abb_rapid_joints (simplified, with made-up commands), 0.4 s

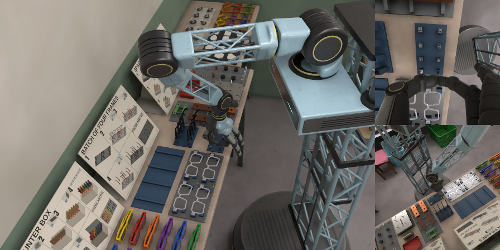R joints -3 84 -26 130 -42 -41 -123, 348 -173 46, 0 -1 -100, -92 38 0, 0, tips 0 -11 158, 30 95 176, 0 8 160, -30 95 176. Torso joints 857. Camera 532 1026 1390, -3 -71 -71, -99 11 -7
MoveAbsJ [-3.5,84.0,-26.3,129.7,-41.6,-41.0,-123.2], v10, fine, tool0;
g_MoveTo 0.0;
Set_thumb [0.0,-11.4,158.1];
Set_index [30.3,94.6,176.1];
Set_middle [0.0,7.7,160.0];
Set_ring [-30.3,94.6,176.1];
Set_torso [857.1];

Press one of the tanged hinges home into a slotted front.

MoveAbsJ [-5.4,82.4,-24.6,128.9,-41.2,-38.2,-121.1], v80, fine, tool0;
Set_thumb [0.0,-7.6,156.0];
Set_index [30.3,94.5,176.1];
Set_middle [0.0,2.0,156.9];
Set_ring [-30.3,94.5,176.1];
